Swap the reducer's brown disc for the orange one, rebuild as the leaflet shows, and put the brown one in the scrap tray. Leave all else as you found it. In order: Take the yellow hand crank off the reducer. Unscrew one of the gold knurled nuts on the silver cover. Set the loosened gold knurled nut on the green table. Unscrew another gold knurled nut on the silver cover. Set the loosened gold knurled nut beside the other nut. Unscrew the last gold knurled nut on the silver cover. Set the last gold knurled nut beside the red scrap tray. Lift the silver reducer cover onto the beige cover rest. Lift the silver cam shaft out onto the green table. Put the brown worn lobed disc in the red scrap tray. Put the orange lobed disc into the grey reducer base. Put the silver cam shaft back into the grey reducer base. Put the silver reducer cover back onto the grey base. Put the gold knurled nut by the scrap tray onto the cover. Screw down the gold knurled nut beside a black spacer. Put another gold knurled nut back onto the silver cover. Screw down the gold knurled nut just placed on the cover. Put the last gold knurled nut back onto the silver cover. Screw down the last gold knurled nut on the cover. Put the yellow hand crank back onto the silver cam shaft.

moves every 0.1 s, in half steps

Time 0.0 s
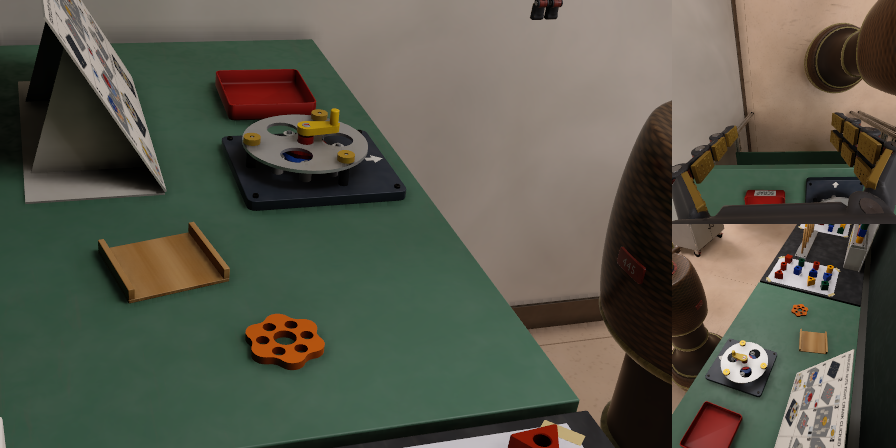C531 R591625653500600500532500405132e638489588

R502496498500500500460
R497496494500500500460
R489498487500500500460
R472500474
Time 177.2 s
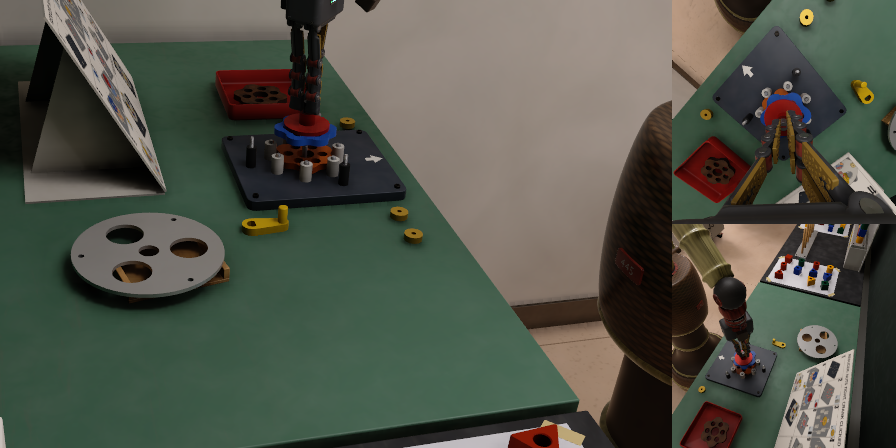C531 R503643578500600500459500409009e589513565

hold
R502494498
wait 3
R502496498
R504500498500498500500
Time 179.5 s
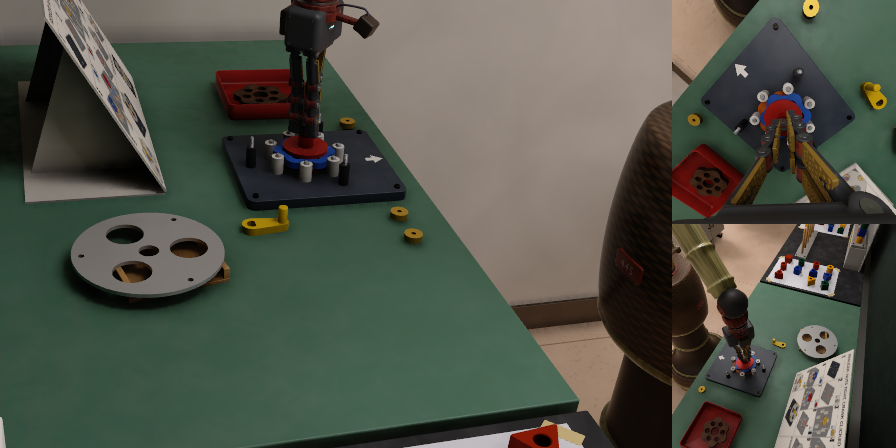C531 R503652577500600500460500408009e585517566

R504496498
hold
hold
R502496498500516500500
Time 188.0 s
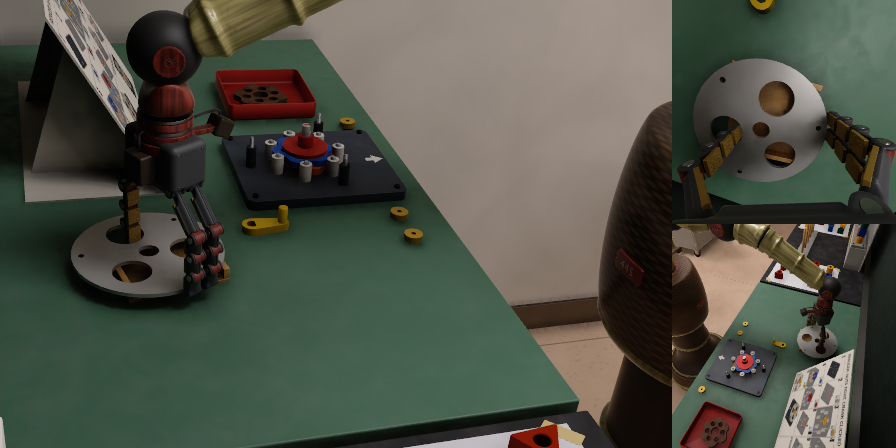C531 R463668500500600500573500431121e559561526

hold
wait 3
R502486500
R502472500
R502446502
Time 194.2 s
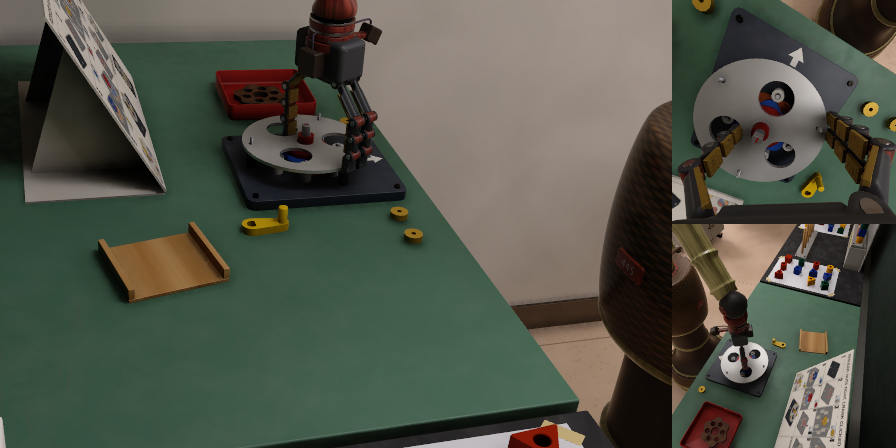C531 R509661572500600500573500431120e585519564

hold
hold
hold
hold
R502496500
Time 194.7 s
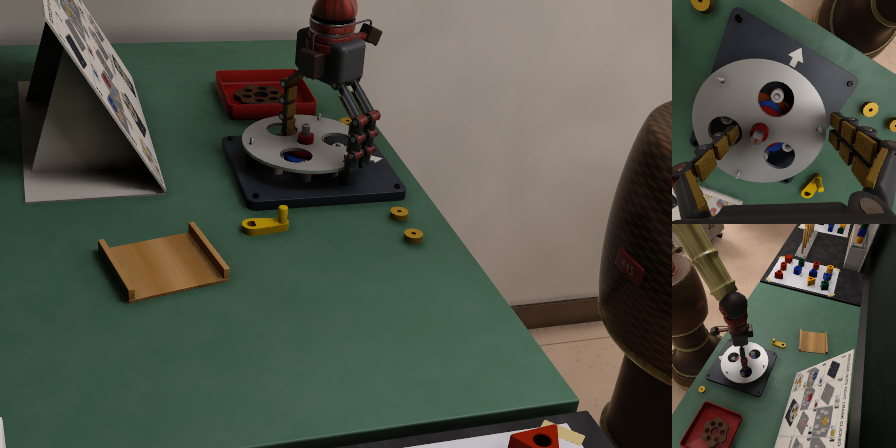C531 R509661572500600500573500431132e585519564

hold
hold
R502496498
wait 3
R502484498
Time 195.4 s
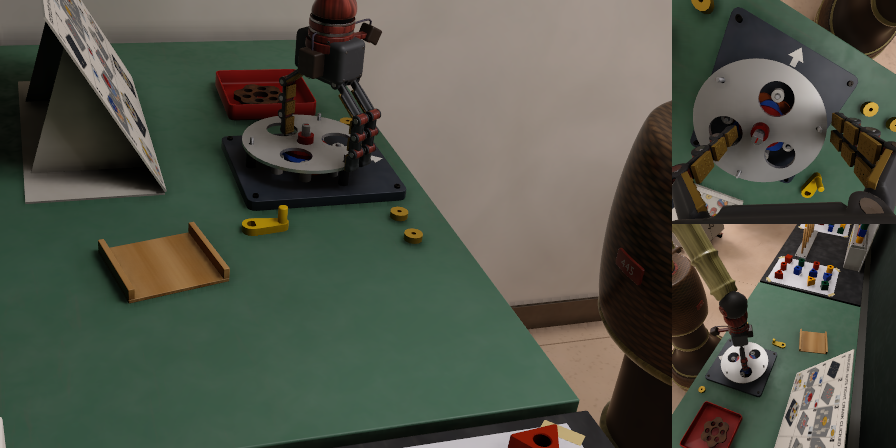C531 R509661572500600500573500431132e585519564

R502468498
R502444500
R506430503500502500460
R507432517500506500460
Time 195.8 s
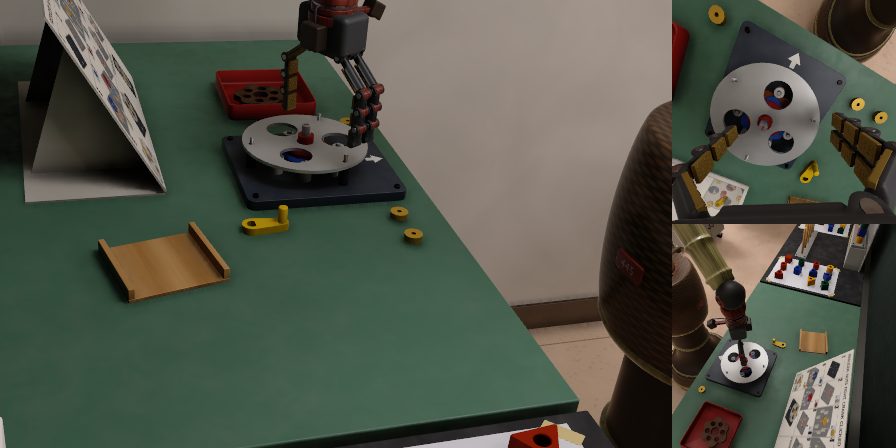C531 R509650572500600500572500431132e589513563

R511448537500510500460
R515472565500518500500
R520488590500524498500
R525496607500528498460
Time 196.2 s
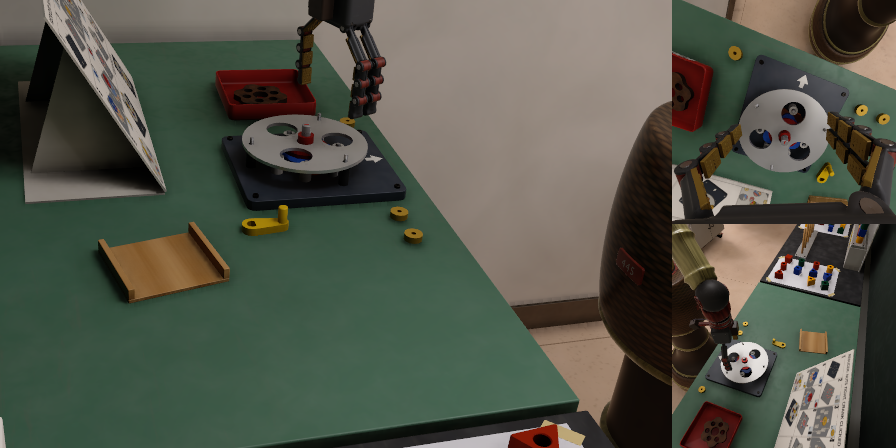C531 R512645588500600499562499421119e593510569

R527496613502530500460
R529496613502532500460
R527498609502532500460
R524506598502528500460
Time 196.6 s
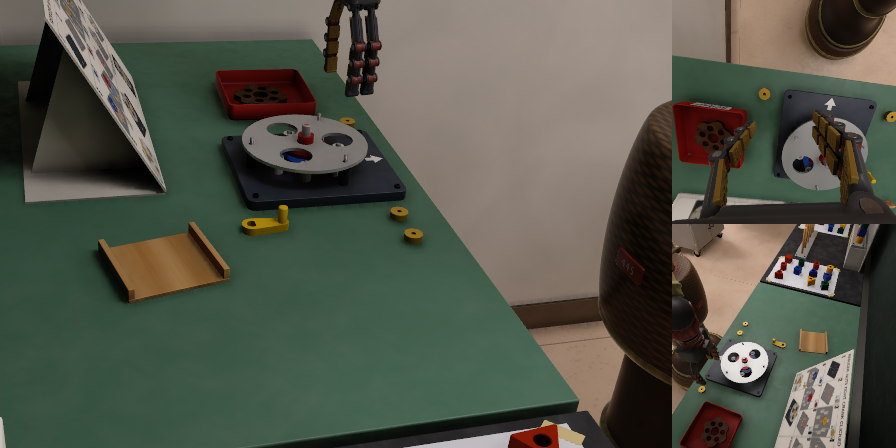C531 R517645611500600499542499409083e595511580

R521516582502522500460
R516536554502516500462
R510552529502508500500
R503550508
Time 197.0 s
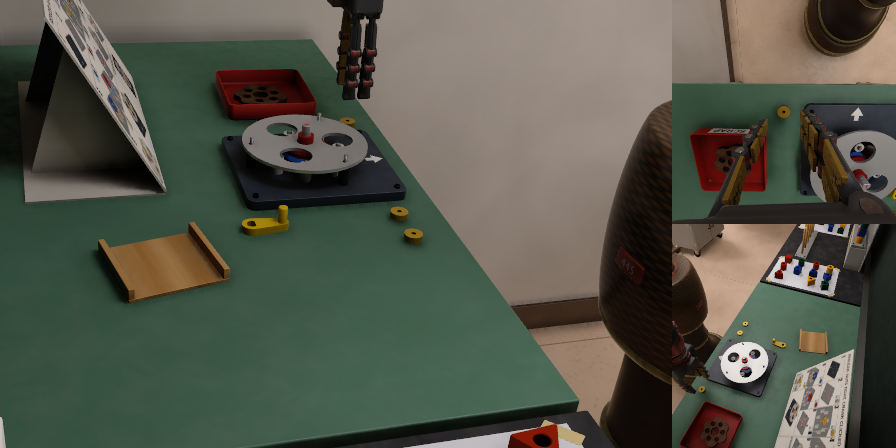C531 R519654622500600499534499406046e593516587

R502532502
R502514498
hold
R504496498
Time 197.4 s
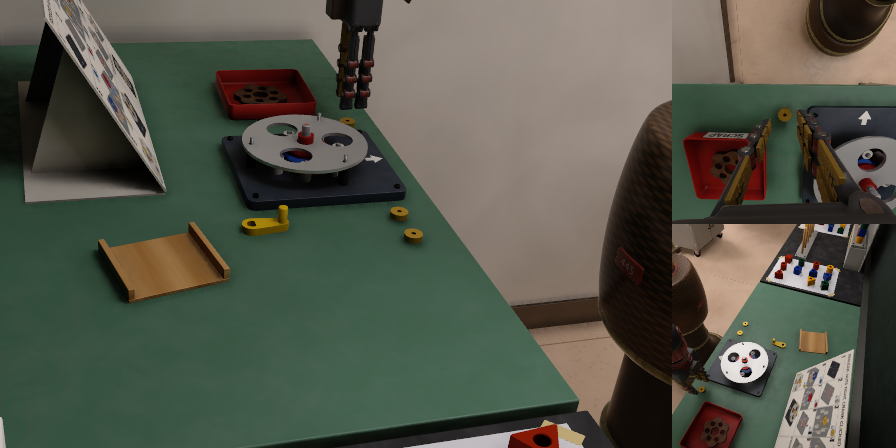C531 R519657622500600500534500406040e591519588

hold
hold
hold
R502504498
R504512498
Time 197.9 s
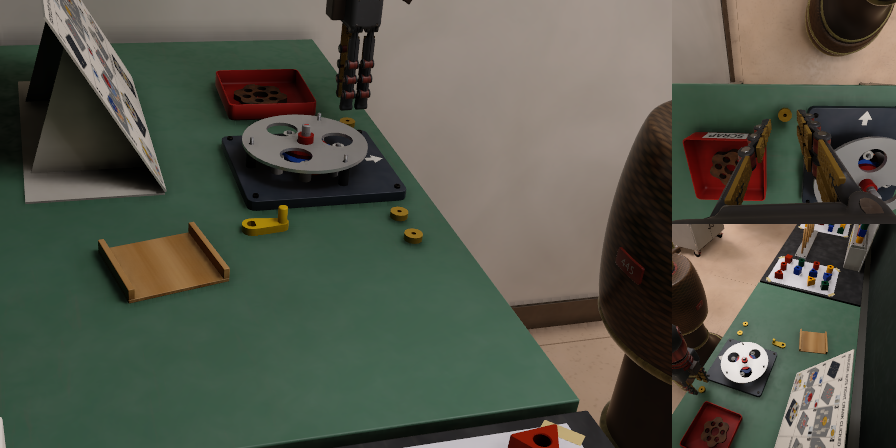C531 R519658622500600500534500406040e591519588

R506526497
R506536497
R506536497
R502526498
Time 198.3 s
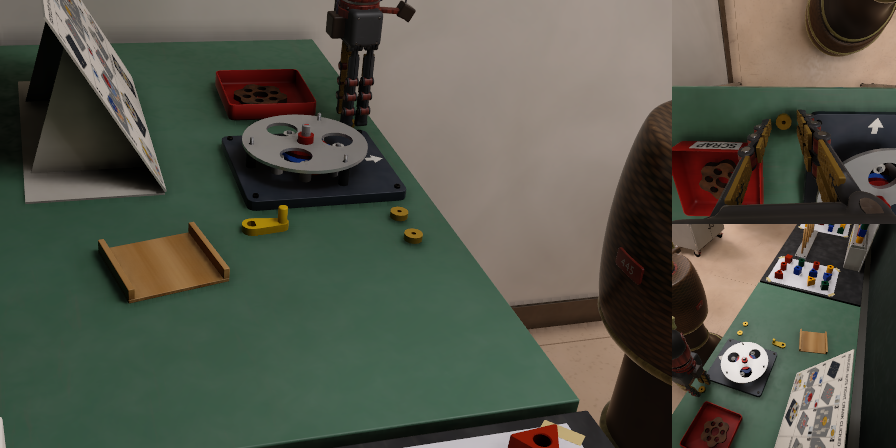C531 R520666621500600500534500406040e589523589

R502518500
R504512498
hold
R502498498
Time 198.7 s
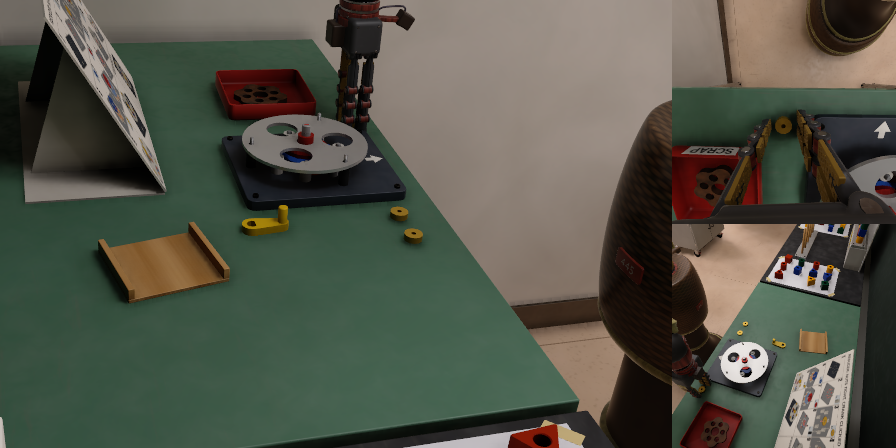C531 R520669621500600500534500406040e588525590

R502496500500502500475
hold
hold
R502496498
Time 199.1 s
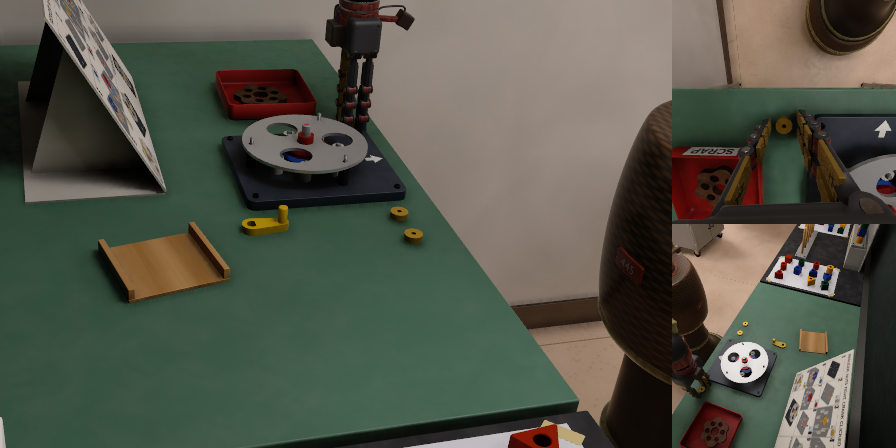C531 R520669621500600500533500406040e588525590

hold
hold
hold
hold
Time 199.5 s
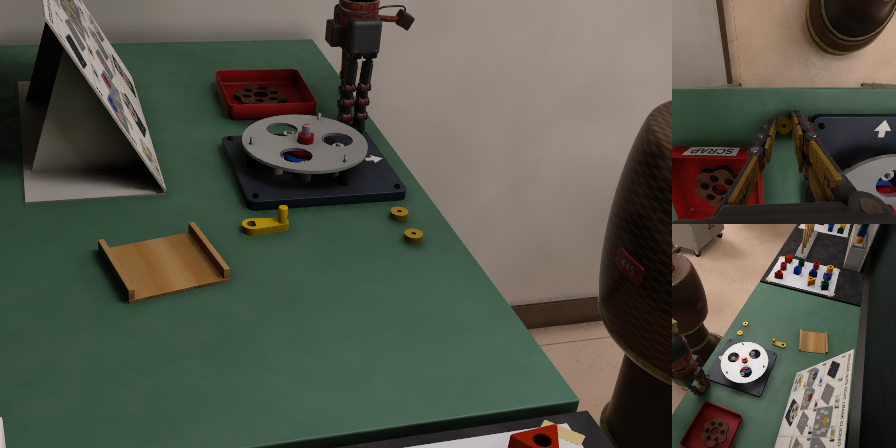C531 R520669621500600500533500406024e588525590

hold
hold
hold
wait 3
R502484498
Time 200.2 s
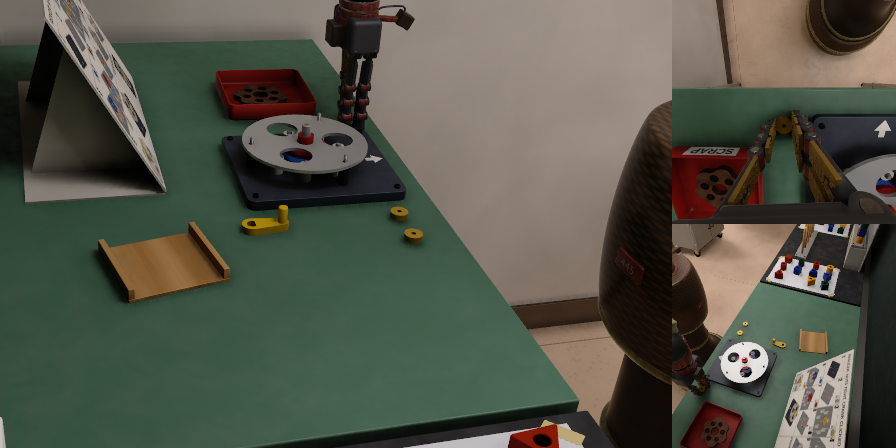C531 R520668621500600500533499406023e588525590

R502470498
R502444500
R504424498
R502412498500498500500
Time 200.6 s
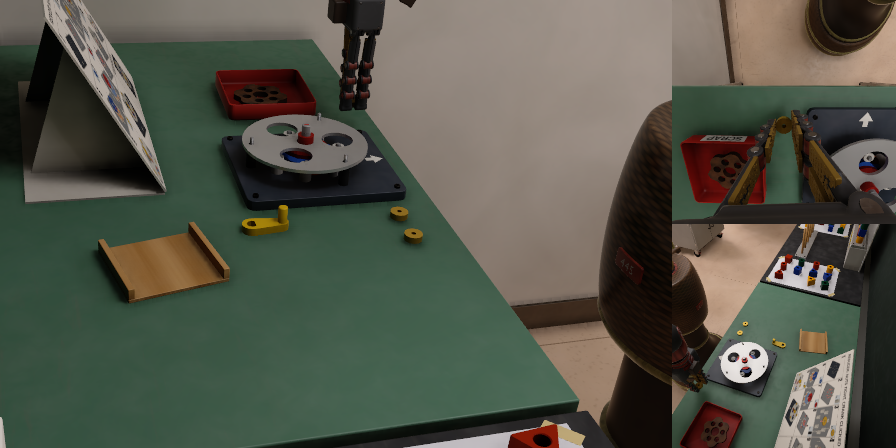C531 R520657621500600500533500406023e592519588

R500414496500492500500
R497436492500476498500
R493460483500458498500
R488482473500434498500
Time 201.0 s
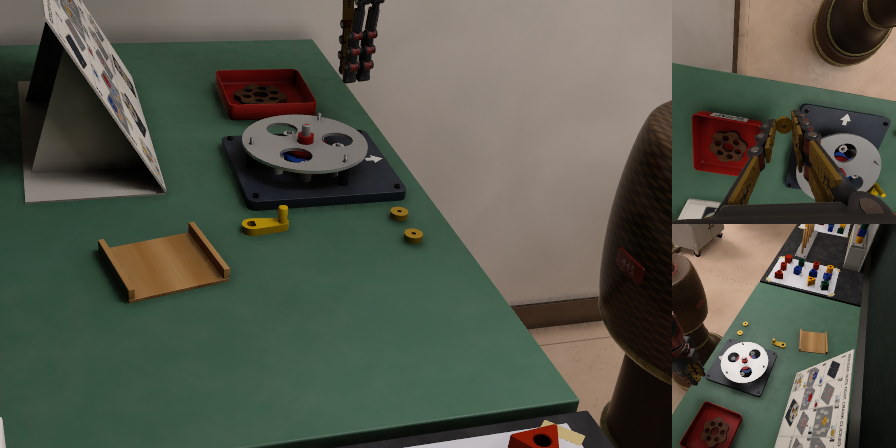C531 R519645619500600500553500415023e595513585

R483490466500412500500
R483496460500396500500
R481496458500390502500
R481496458500388502500
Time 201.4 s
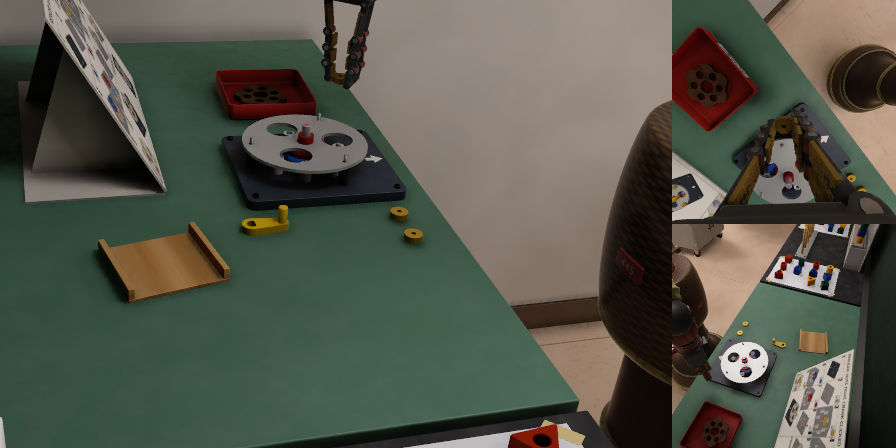C531 R515645611500600500597500474023e594512581

R481496458500386500500
R482496456498384500500
R481496458498386500500
R481496460500396502500
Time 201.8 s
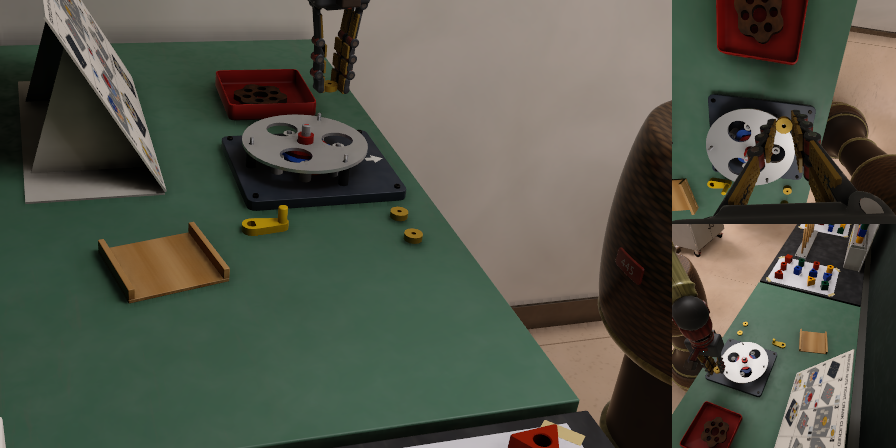C531 R510645603500600500585500553023e591513578

R485498467500408502500
R490508473500430500500
R495520484500454500500
R499528492500476500500
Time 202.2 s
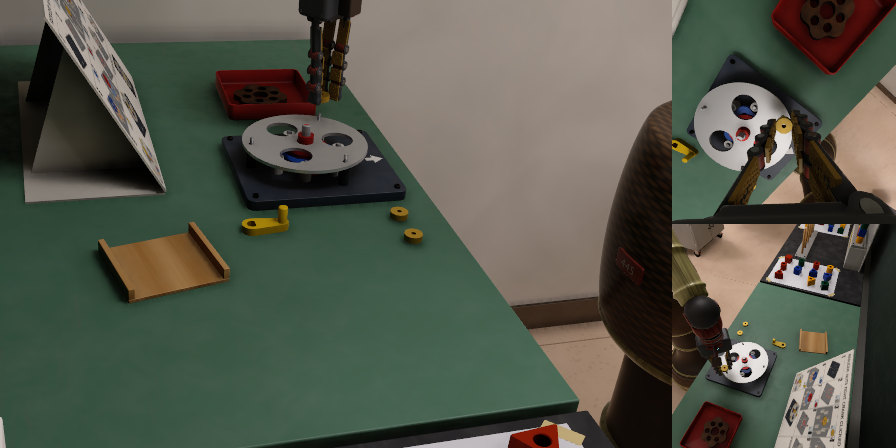C531 R508648598500600500554500584023e589515575

R502524496
R502512496
R502500498500500502500
hold
